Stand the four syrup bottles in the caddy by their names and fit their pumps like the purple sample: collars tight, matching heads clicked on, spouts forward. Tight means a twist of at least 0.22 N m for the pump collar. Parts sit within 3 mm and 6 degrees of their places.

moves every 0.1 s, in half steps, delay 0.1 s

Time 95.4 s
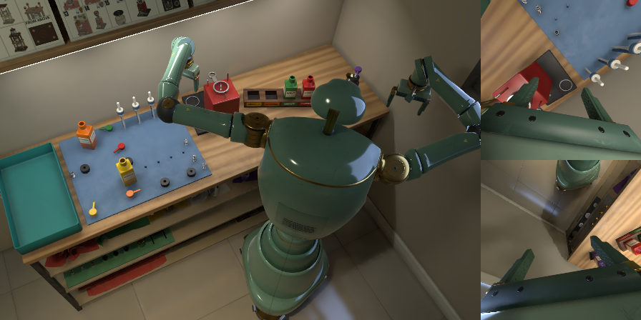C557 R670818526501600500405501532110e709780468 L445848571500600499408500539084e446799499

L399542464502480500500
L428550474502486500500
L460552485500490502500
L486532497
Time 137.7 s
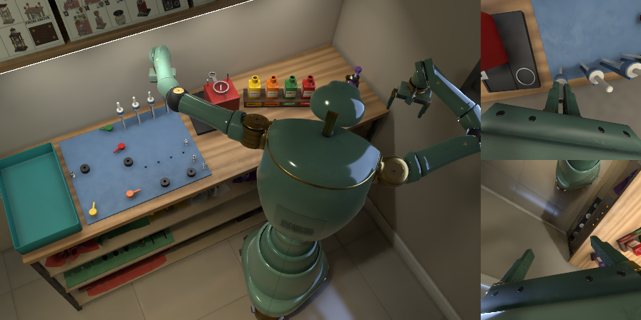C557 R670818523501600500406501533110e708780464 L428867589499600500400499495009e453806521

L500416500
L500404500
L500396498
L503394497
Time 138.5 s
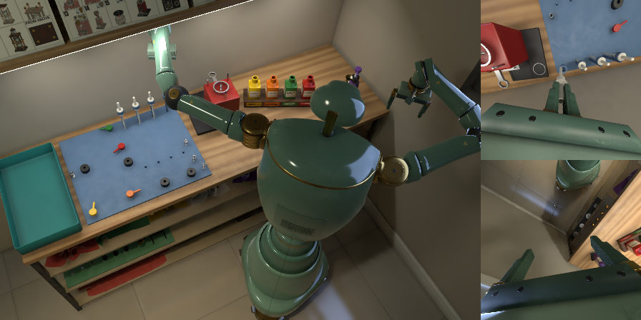C557 R670818523501600500406501533110e708780464 L435832581498600501400498499009e450801513

L574500416497512497500e473514418
L575502420497512495500e482502424
L574502422497512495500e486484423
L578500423497512497500e491476428
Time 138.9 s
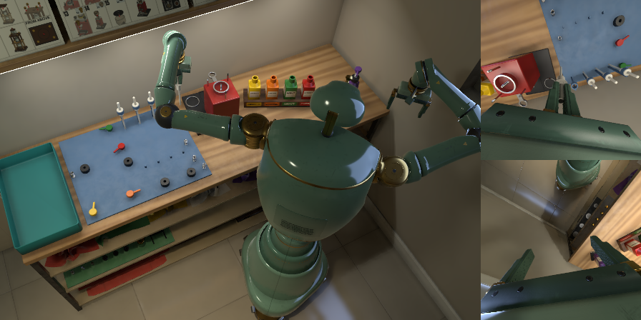C557 R670818523501600500406501533110e708780464 L451832564498600501400498508009e445801495

L583498428497514497500e496474442
L591500440498514498500e500484463
L598500454498514498500e501492488
L604500474497514497500e502492521
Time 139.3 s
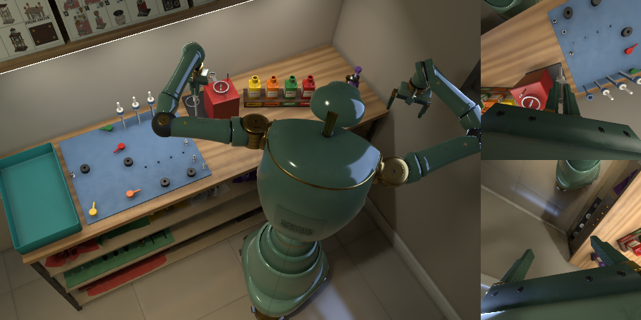C557 R670818523501600500406501533110e708780464 L473832550498600501402498519009e444798486

L608500493497516497500e503494552
L607500515498516498500e509498580
L601500534498516498500e518508604
L598500548498516498500e529520619
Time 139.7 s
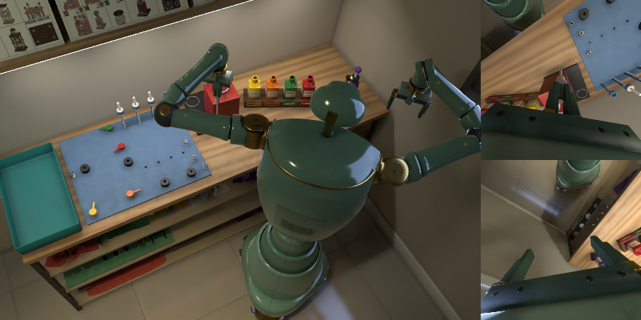C557 R670818522501600500406501533110e708780464 L493832554499600500405499530009e447798503

L592498557500516498500e543526622
L588498564500516498500
L588498566500516498500
L586500566502514500500e565502594
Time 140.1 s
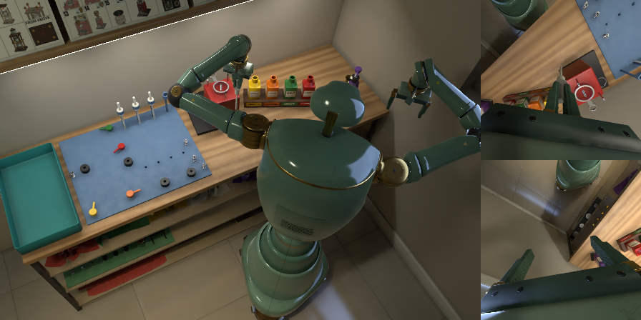C557 R670818523501600500406501533110e708780464 L513832568500600499409500541009e458804530

L584498565502514500500e567486580
L584496567502516498500e570484573
L584498565502514498500e570482562
L586498568502514498500e579484560
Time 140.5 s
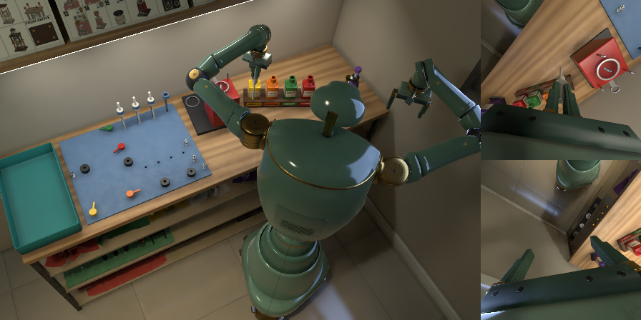C557 R670818523501600500406501533110e708780464 L532832583499600499414500551009e474800547

L584498567502514498500
L582500565502514498500
L582500565502512498500
L584500567502512500500
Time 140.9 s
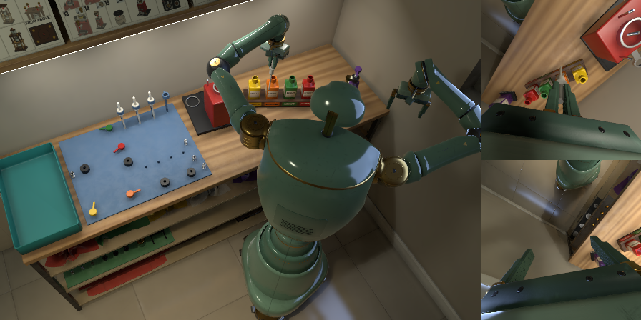C557 R670818523501600500406501533110e708780464 L553831599499600499420500560009e495799558

L584500567502512500500
L584498567502510498500
L578498564502508498500
L563500550504508499500
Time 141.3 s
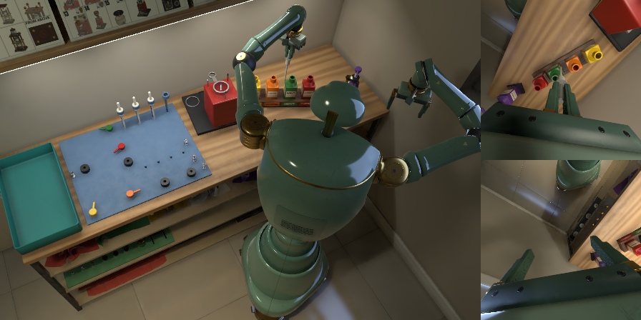C557 R670818523501600500406501533110e708780464 L570831614499600498425501566009e521798563

L544502534504506499500
L522502519
L505500507502500500500
hold
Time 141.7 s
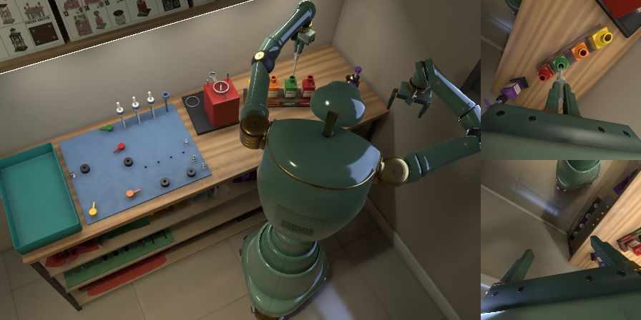C557 R670818523501600500406501533110e708780464 L575831617499600500426500567009e532797562

hold
hold
hold
L498514498
L498530498e495528503
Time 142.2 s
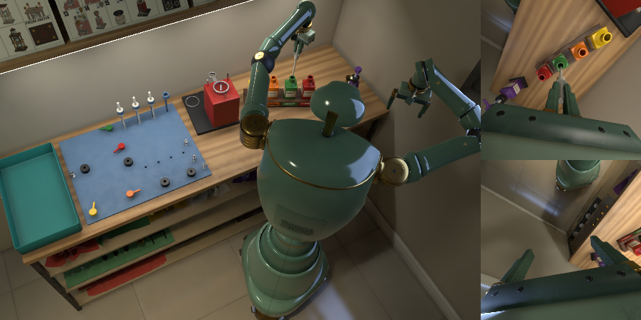C557 R670818523501600500406501533110e708780464 L575832617499600500426500567009e532798562

L498552500
L500568500
L498576500
L498572498
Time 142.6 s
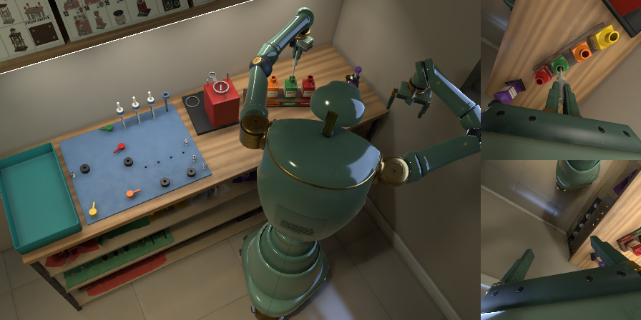C557 R670818523501600500406501533110e708780464 L574844617499600500426500567009e530807563

L498558498
L500542500
L500532498
L500528498
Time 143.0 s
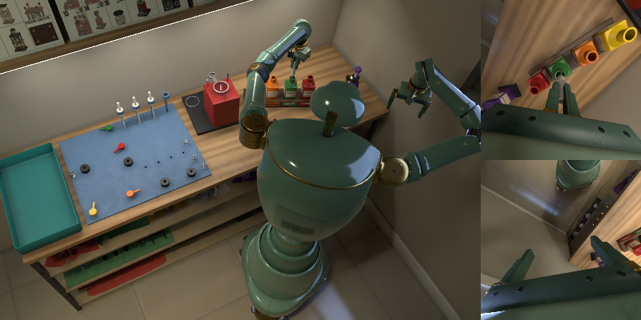C557 R670818523501600500406501533110e708780464 L574858617499600500426500567009e529814562

L498524500
L500520500
L500524498
L500528498
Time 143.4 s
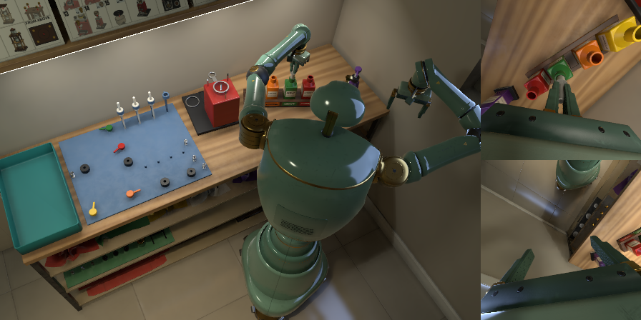C557 R670818523501600500406501533110e708780464 L574862617499600500426500567009e529817562

L498528500
L498524500
L500514500
hold
